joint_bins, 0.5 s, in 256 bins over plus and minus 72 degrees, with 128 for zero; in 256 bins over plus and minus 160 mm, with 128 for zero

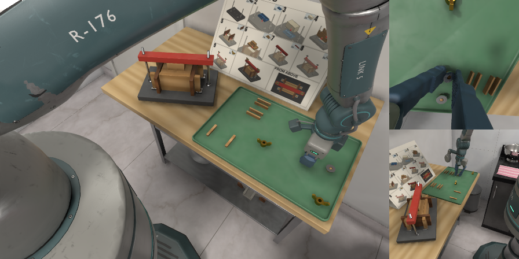R joints 44 66 88 16 18 44, 490 -417 817, 16 -3 -99, 96 -22 16, 19. Torso joints 334. Camera 47 -293 1412, 53 29 -80, 43 -90 -5

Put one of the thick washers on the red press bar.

127 129 123 113 137 144 79 128
